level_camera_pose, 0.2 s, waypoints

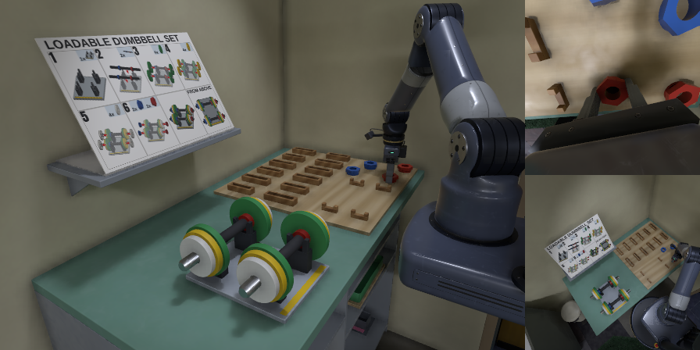R 425 491 1182, 0 100 0, 38 0 92, 46. Base. Camera 517, -1 37 93, 100 3 0
R606623545500600500538500592046 B500500500

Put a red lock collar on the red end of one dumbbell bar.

R606622545501600500538500592037
